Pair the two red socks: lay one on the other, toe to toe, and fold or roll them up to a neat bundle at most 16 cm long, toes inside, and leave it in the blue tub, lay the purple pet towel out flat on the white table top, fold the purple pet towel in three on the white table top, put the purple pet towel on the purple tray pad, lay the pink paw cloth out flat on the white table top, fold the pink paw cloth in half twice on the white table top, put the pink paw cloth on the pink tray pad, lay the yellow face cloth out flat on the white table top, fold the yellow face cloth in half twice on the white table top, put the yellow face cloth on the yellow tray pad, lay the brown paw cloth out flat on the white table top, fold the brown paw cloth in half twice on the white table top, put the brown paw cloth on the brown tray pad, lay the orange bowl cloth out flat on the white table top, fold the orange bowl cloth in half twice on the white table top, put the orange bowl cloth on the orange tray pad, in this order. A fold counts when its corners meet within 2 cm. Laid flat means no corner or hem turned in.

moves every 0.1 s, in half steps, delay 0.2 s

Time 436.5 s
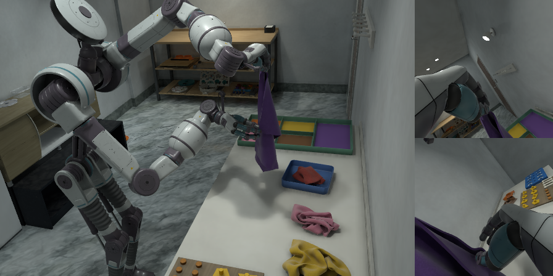C527 R541677614595526485484500401027t522534654i530581654m506582655e418715583 L550613623537575555459566437000t524443651i530433653m506436655e466557671

hold
hold
hold
hold
hold
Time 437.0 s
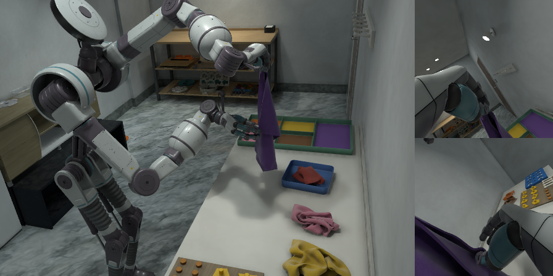C527 R541677614595526485484500401027t522534654i530581654m506582655e418715583 L550613623537575555459566437000t524443651i530433653m506436655e466557671

hold
hold
hold
hold
hold
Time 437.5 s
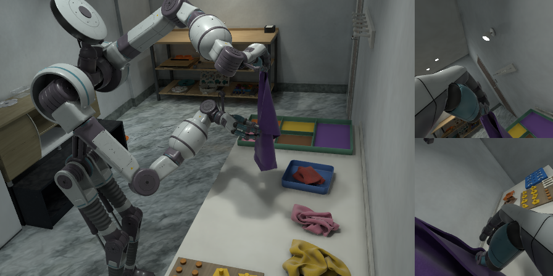C527 R541677614595526485484500401027t522534654i530581654m506582655e418715583 L550613623537575555459566437000t524443651i530433653m506436655e466557671

hold
hold
hold
hold
hold
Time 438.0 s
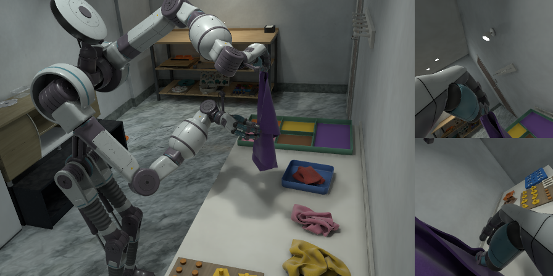C527 R541677614595526485484500401027t522534654i530581654m506582655e418715583 L550613623537575555459566437000t524443651i530433653m506436655e466557671

hold
hold
hold
hold
hold
hold
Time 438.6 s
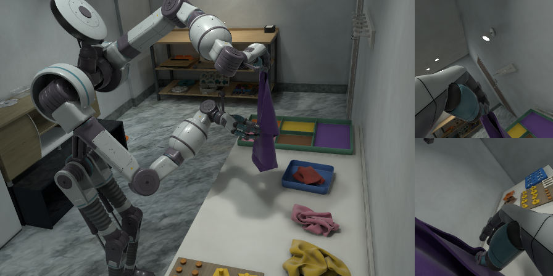C527 R541677614595526485484500401027t522534654i530581654m506582655e418715583 L550613623537575555459566437000t524443651i530433653m506436655e466557671

hold
hold
hold
hold
hold
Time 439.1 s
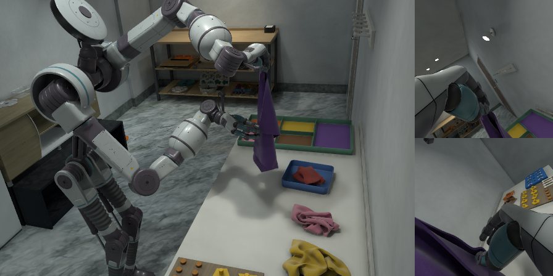C527 R541677614595526485484500401027t522534654i530581654m506582655e418715583 L550613623537575555459566437000t524443651i530433653m506436655e466557671

hold
hold
hold
hold
hold
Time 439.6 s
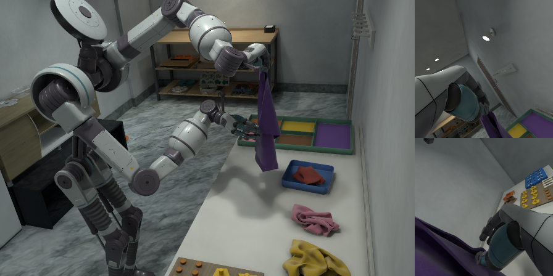C527 R541677614595526485484500401027t522534654i530581654m506582655e418715583 L550613623537575555459566437000t524443651i530433653m506436655e466557671

hold
hold
hold
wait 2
R500500498
R501500494
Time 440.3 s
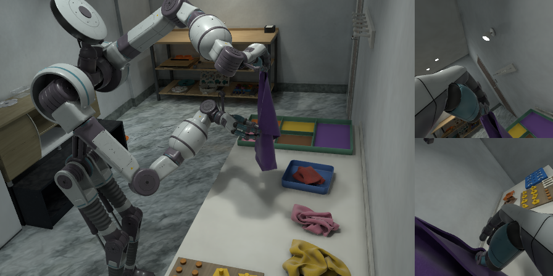C527 R541677614595526485484500401027t522534654i530581654m506582655e418715583 L550613623537575555459566437000t524443651i530433653m506436655e466557671

R500500490e500496486
R500500486
R499498484
R499500484
R500500486
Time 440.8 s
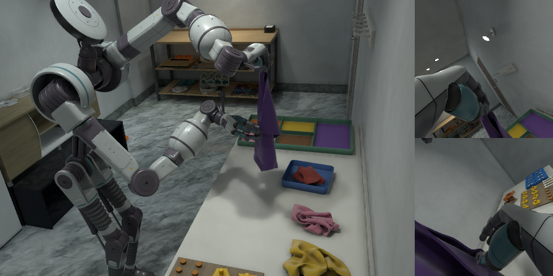C527 R541677611595526485484500401027t522534654i530581654m506582655e418715580 L550613622537575555459566437000t524443651i530433653m506436655e465557671

R500500486
R498500490
R499500492
hold
hold
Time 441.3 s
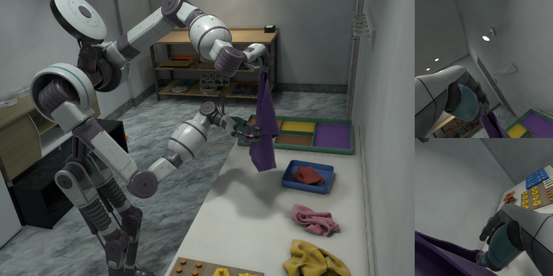C527 R541677608595526485484500401027t522534654i530581654m506582655e417715578 L550613623537575555459566437000t524443651i530433653m506436655e465557671

hold
hold
hold
hold
hold
